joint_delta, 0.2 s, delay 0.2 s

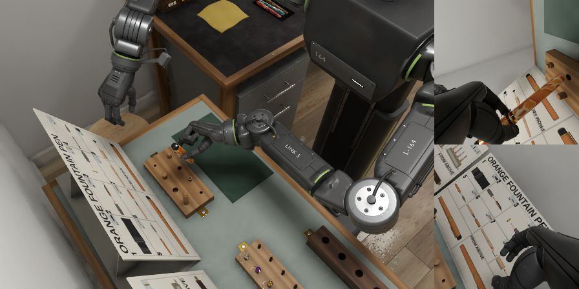R joints 119 53 -124 98 90 -43 27, 590 -237 223, 0 0 -100, 94 34 0, 29, tips 12 18 104, 20 60 105, 5 60 105, -8 34 55, -18 33 50. L joints 68 18 -96 108 -11 -54 18, 525 -117 145, 91 -2 -41, -5 99 -15, 4, tips 13 -28 104, 13 -50 105, 6 -38 52, -9 -36 47, -18 -35 43. Torso joints 750. Base. Camera 791 344 917, -37 -45 -81, -78 63 0

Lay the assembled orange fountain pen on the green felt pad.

R498500499500498502502499t500501500i500500500m500500500r500500500l500500500 L426440576537590289603496t501493497i502508497m500500500r500500500l500500500 T502 B500500500
